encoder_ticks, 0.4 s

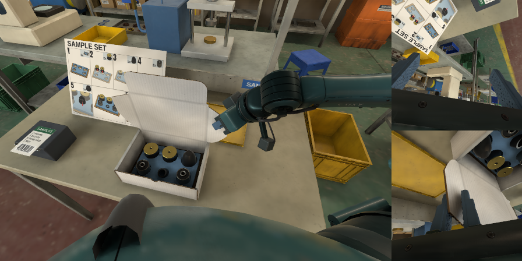R joints 83 69 -93 137 -125 62 -128, 414 -190 187, 52 24 -82, -42 91 0, 16. L joints 119 46 -89 94 -103 93 -119, 562 263 456, 60 18 -78, -27 96 1, 110. Torso joints 444. Base. Head -17 49. Camera 104 -24 549, 63 -20 -75, -30 -96 0
2996,2832,995,3612,625,2755,591,16,3399,2570,1037,3120,870,3103,695,110,444,0,0,2048,1852,2601

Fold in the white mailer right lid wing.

2986,2751,1005,3635,563,2887,790,11,3398,2571,1037,3120,870,3102,694,110,444,0,0,2048,1852,2601
